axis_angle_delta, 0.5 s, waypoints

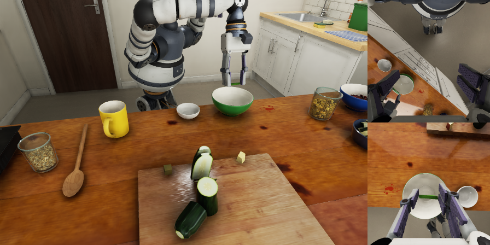R 478 -241 137, 20 -21 -96, -68 -73 1, 46. L 275 -55 277, 0 0 -100, 0 100 0, 120. Camera 706 -906 440, -44 69 -57, 84 55 1

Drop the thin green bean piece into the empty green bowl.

right position: 0.1 1.4 -0.6; rotation: 0.98 0.19 0.00 1.1; gripper: 4.4
left position: 0.0 0.0 -0.1; rotation: -0.63 0.62 0.47 0.1
